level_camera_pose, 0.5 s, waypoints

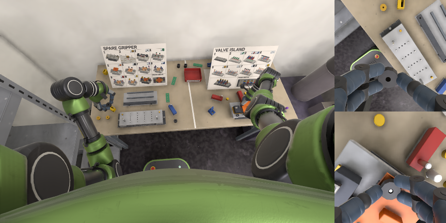R 513 874 449, 7 99 8, 67 -11 73, 15, tips 0 -18 144, 12 13 146, -12 15 146. L -288 643 315, 0 100 0, 60 0 80, 14, tips 0 16 145, 12 -15 147, -12 -15 146. Base. Head -4 67. Camera 965, 0 92 39, 100 0 0
R628719362507599508567489573015t500500500i500500500m500500500 L428661329500600500560500580014t500500500i500500500m500500500 B500500500 E500500

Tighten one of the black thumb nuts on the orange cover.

R628718362509600504594490533000t500509497i500493497m500491497 L428661329500600500560500580000t500489496i500511496m500508497
